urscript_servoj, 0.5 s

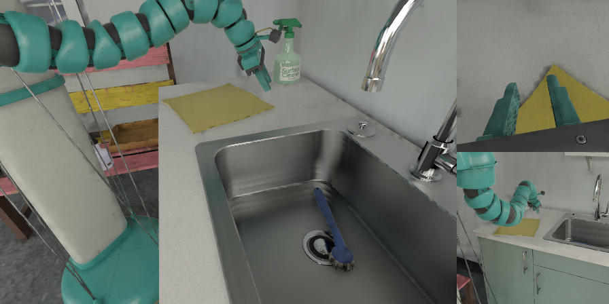R joints -25 20 -22 11 -25 -28 38, 559 419 246, 31 35 -88, 36 -90 -24, 33. Torso joints 755. Camera 856 -271 510, -45 68 -57, 85 52 -5
servoj([-0.4295, 0.3561, -0.3884, 0.1994, -0.4387, -0.4948, 0.6558])
rq_move(179)
set_torso([0.755])

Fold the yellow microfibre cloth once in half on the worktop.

servoj([-0.4787, 0.4250, -0.4260, 0.1015, -0.3399, -0.4592, 0.5639])
